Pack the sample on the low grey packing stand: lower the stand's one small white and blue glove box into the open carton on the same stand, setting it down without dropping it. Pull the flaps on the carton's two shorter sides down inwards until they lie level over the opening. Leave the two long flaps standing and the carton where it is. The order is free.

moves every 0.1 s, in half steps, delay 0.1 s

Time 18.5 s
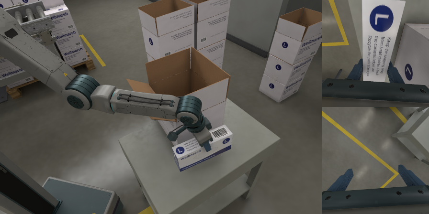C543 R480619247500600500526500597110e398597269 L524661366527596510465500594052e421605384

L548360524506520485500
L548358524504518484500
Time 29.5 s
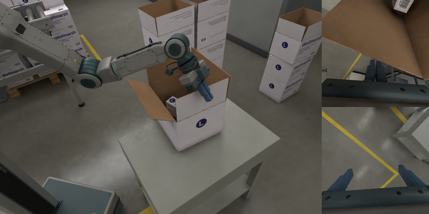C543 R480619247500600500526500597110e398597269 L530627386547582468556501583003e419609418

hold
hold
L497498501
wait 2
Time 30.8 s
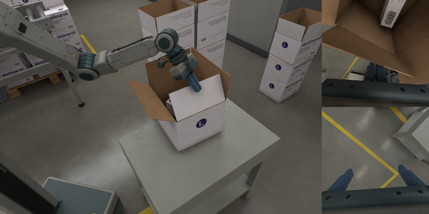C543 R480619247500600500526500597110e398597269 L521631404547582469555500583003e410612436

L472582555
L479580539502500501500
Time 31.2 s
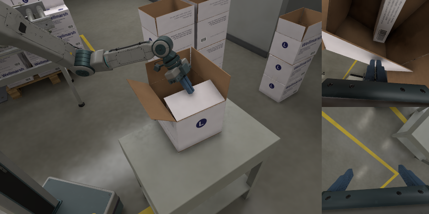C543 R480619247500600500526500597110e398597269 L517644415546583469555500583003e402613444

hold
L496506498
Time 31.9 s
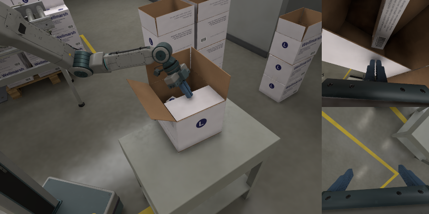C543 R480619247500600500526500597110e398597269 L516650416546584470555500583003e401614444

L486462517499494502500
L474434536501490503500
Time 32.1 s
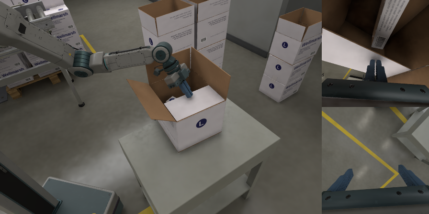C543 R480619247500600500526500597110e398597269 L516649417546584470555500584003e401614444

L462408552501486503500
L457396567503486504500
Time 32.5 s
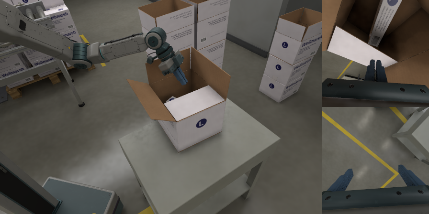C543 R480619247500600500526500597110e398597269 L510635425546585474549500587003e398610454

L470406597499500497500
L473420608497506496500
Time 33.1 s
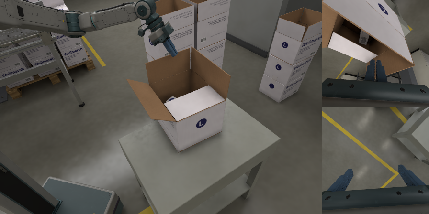C543 R480619247500600500526500597110e398597269 L502617452547584473550500587003e390586484

L454512609507488513500
L473538579507488513500
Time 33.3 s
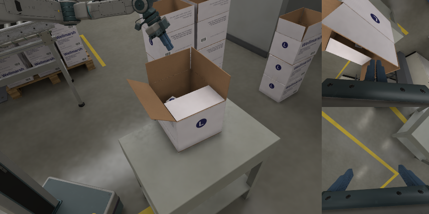C543 R480619247500600500526500597110e398597269 L498616462545586476547500588003e386576492

L499560540
L522564489503494504500
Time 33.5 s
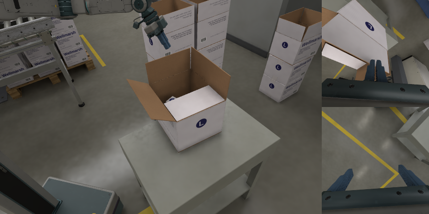C543 R479618247500600500526500597110e398597269 L496619469542588479544500590003e383570495

L539550441
L546534407501494498500
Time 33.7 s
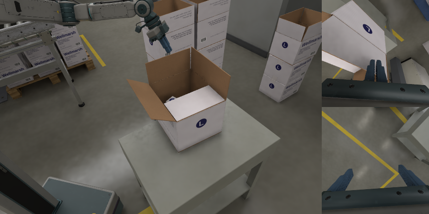C543 R480619247500600500526500597110e398597268 L498625468542589480543501590003e384576492

L547530389500492496500
L539542389498490495500
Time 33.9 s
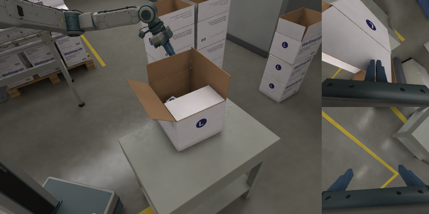C543 R480619247500600500526500597110e398597269 L503628461542588480542500591003e388586485

L535562398498490495500
L526578419498490495500
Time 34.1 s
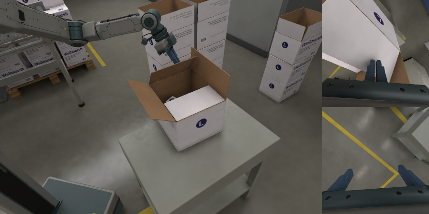C543 R480619247500600500526500597110e398597269 L506632452544588481539500592003e392594477

L519586440498490495500
L508578461
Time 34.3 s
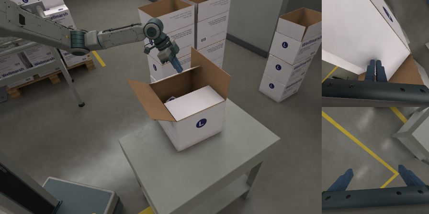C543 R480619247500600500526500597110e398597269 L509639445546587482537500593003e394601469

L501560478499494497500
L497536489
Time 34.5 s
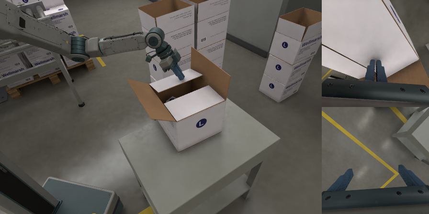C543 R480619247500600500526500597110e398597269 L510646442547587483535500594003e394606463

hold
hold
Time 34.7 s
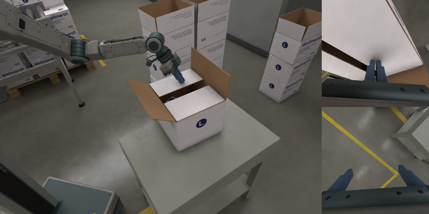C543 R480619247500600500526500597110e398597269 L510649441547586483534500594003e393608461

L498498499
hold
hold
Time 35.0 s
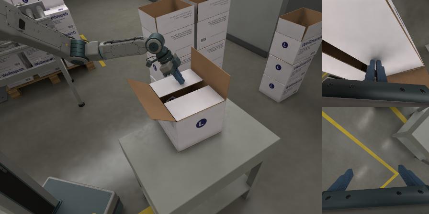C543 R480619247500600500526500597110e398597269 L510650441547586483533500594003e393608461

hold
hold
L485476485499494497500
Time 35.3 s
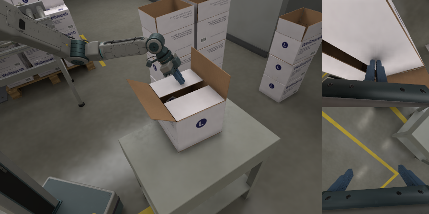C543 R480619247500600500526500597110e398597269 L510650441547586483533500594003e393608461

L472454469498488495500
L454426450499480490500
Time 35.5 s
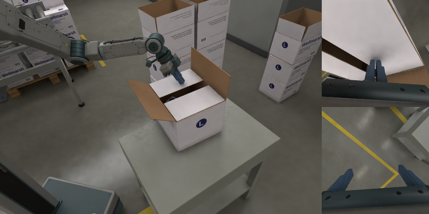C543 R480619247500600500526500597110e398597269 L509648440548586483532500595003e393608461

L445410438498474487500
L438400430498472487500
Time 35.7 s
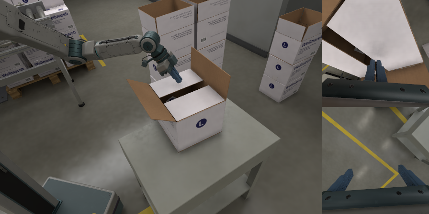C543 R480619247500600500526500597110e398597269 L505642436551585486527500596003e390608462

L433400427498472487500
L425408425497474489500
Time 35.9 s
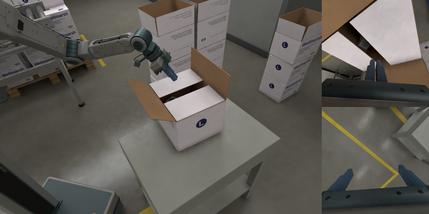C543 R480619247500600500526500597110e398597269 L500634430556582490519499598003e386609464

L416422425499478490500
L401442426498484495500
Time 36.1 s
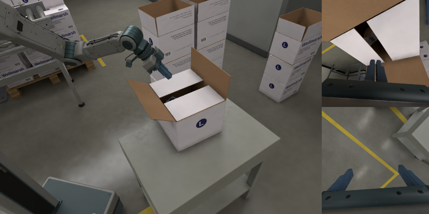C543 R480619247500600500526500597110e398597269 L494627424559581494511500599003e384610463

L390460427
L380480428499498502500
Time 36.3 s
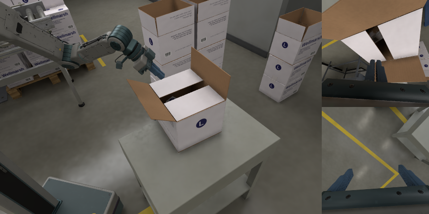C543 R480619247500600500526500597110e398597269 L487622418561579496507500600003e381613461

L377492429500502504500
L374500430501504507500
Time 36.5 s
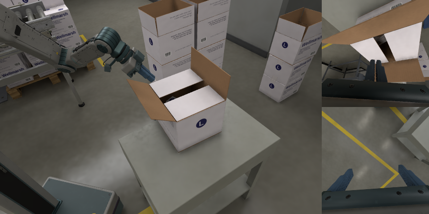C543 R480619247500600500526500597110e398597269 L477621412561580496506500600003e377616459

L375504432
L380516440501498507500
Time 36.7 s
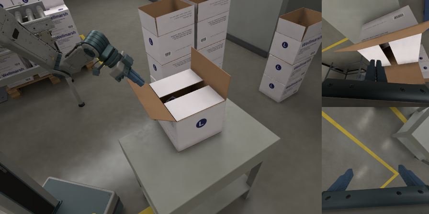C543 R480619247500600500526500597110e398597269 L467621407559581496507500600003e371620454

L394532452501492507500
L437560482500482504500
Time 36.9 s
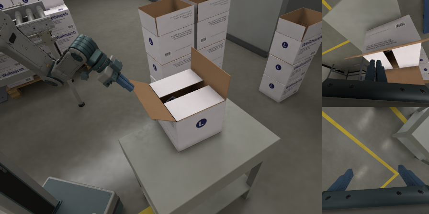C543 R480619247500600500526500597110e398597269 L457622402558581496506500600003e364625447

L484582512502476501500
L525594525500478500500
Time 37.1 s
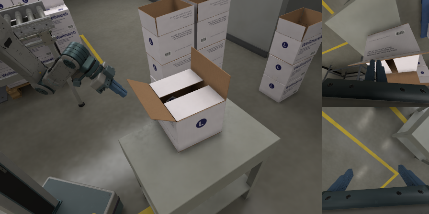C543 R479619247500600500526500597110e398597269 L452627400557582499501500600003e355629438

L546588525500484500500
L557554522
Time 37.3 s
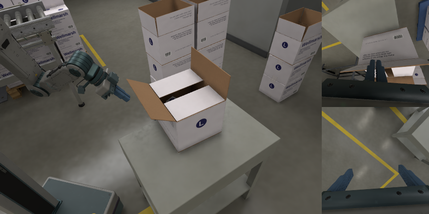C543 R479619247500600500526500597110e398597269 L455635402557582503495500600003e350630436

L562514520
L567464523500500500500
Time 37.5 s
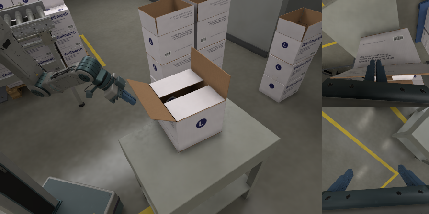C543 R480619247500600500526500597110e398597269 L460640404557582504492500600003e351630436

L569432528501500503500
L573424533
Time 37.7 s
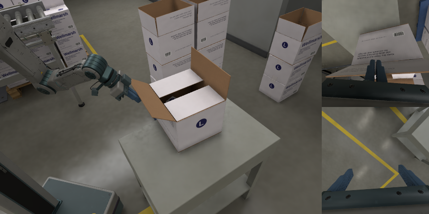C543 R480619247500600500526500597110e398597269 L465637406557582504492500600003e357629438

L572436535500500504500
L565454531
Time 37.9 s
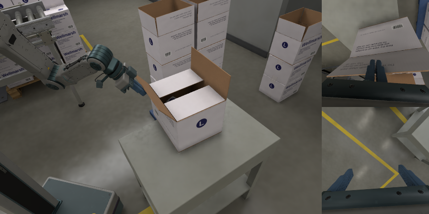C543 R480619247500600500526500597110e398597269 L471631409556583505492500600003e366627442

L552468526
L530480516499500502500
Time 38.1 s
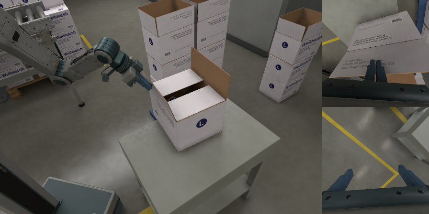C543 R480619247500600500526500597110e398597269 L477628411555584504492500600003e374624446

hold
L502494501
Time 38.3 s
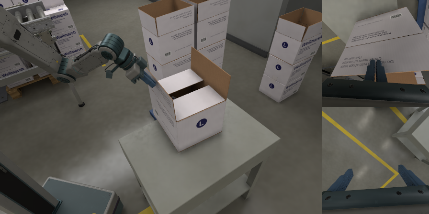C543 R480619247500600500526500597110e398597269 L480627413554584504492500600003e378622448

hold
hold
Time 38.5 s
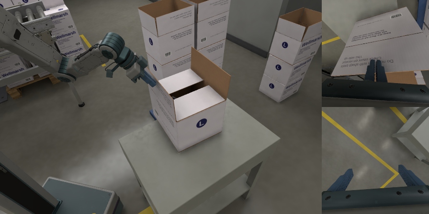C543 R480619247500600500526500597110e398597269 L480626413554584504492500600003e379622448

hold
hold
L498498499
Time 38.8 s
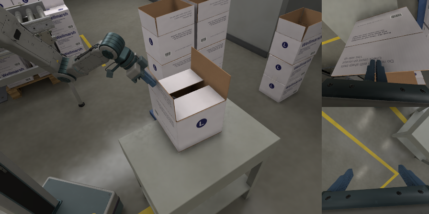C543 R480619247500600500526500597110e398597269 L480627413554584504492500600003e379622448

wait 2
L481482492501500498513
L462464486501500498540
L437440486
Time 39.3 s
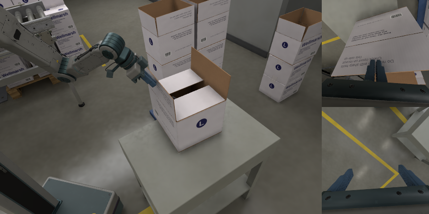C543 R480619247500600500526500597110e398597269 L480626413554584504492500600003e379622448

L421424491500500500540
L419420499500500500534
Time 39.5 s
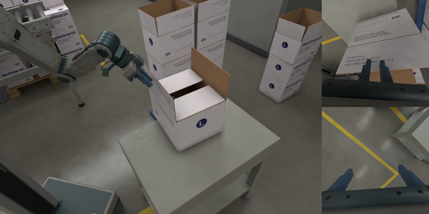C543 R480619247500600500526500597110e398597269 L476622411555584504492500600031e378622448

L426424503500500500527
L440438506
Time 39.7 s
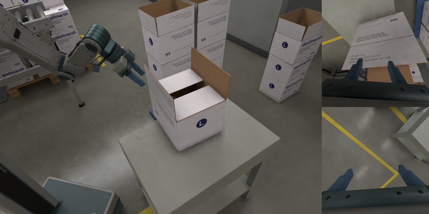C543 R480619247500600500526500597110e398597269 L469616411555583504492500600065e377620452

L454454505
L471472503
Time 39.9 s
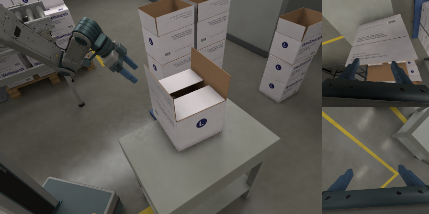C543 R480619247500600500526500597110e398597269 L463610411555583504492500600077e377617456

hold
hold
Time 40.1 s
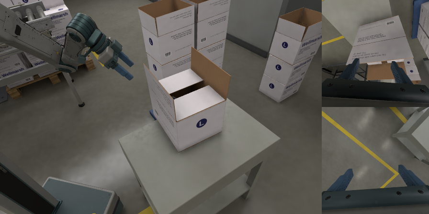C543 R480619247500600500526500597110e398597269 L461608412555583504492500600077e378616459

L496496500
hold
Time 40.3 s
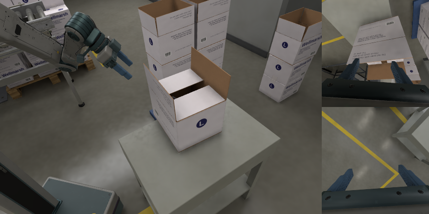C543 R480619247500600500526500597110e398597269 L460607412555584504492500600077e378615460

hold
hold
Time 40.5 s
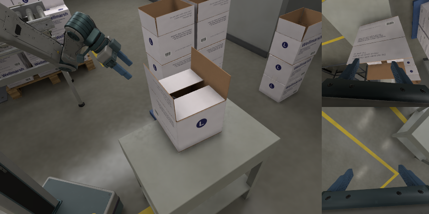C543 R480619247500600500526500597110e398597269 L460607412555584504492500600077e378615460

hold
hold
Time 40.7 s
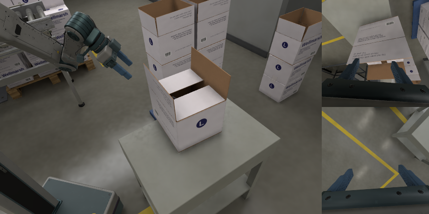C543 R480619247500600500526500597110e398597269 L460607412555584504492500600077e378615460

hold
hold
